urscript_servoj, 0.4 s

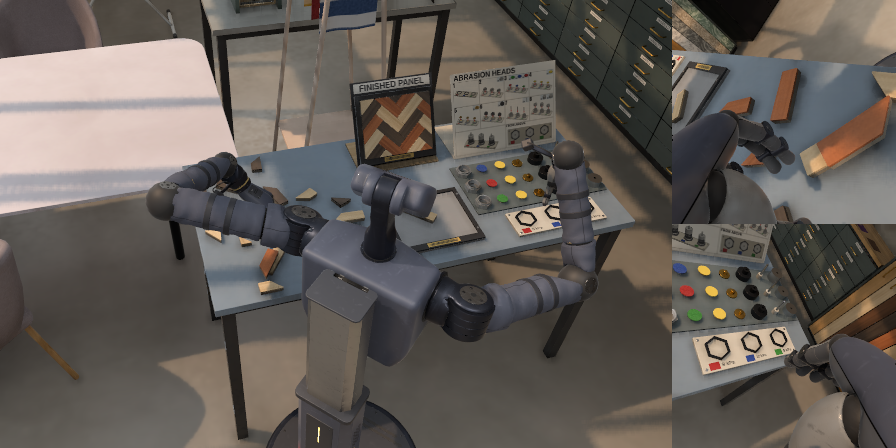R joints 77 36 -30 99 51 -115 32, 572 -254 361, 0 0 -100, 100 0 0, 96, tips 15 -12 123, 21 106 124, 4 106 125, -13 107 122, -28 104 102. L joints 69 121 -90 115 133 -68 -97, 224 468 102, 0 0 -100, -26 96 0, 48, tips 15 -15 125, 24 -78 126, 6 -78 125, -10 -40 66, -21 -39 60. Torso joints 703. Base. Camera -859 -386 1530, 61 34 -72, 52 -85 5
servoj([1.3451, 0.6230, -0.5197, 1.7203, 0.8966, -2.0117, 0.5665]) # right
rq_move(0) # right
set_thumb([0.015, -0.012, 0.123]) # right
set_index([0.021, 0.106, 0.124]) # right
set_middle([0.004, 0.106, 0.125]) # right
set_ring([-0.013, 0.107, 0.122]) # right
set_little([-0.028, 0.104, 0.102]) # right
servoj([1.1981, 2.1187, -1.5771, 2.0033, 2.3144, -1.1869, -1.6970]) # left
rq_move(129) # left
set_thumb([0.015, -0.015, 0.125]) # left
set_index([0.024, -0.078, 0.126]) # left
set_middle([0.006, -0.078, 0.125]) # left
set_ring([-0.010, -0.040, 0.066]) # left
set_little([-0.021, -0.039, 0.060]) # left
set_torso([0.703])
set_base([0.000, 0.000, 0.0000])

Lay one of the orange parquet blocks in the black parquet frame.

servoj([1.3456, 0.6221, -0.5205, 1.7195, 0.8959, -2.0115, 0.5666]) # right
servoj([1.1706, 2.2145, -1.7595, 2.2165, 2.2287, -0.9757, -1.7277]) # left
set_ring([-0.009, -0.040, 0.066]) # left
set_base([0.000, 0.000, 0.0004])
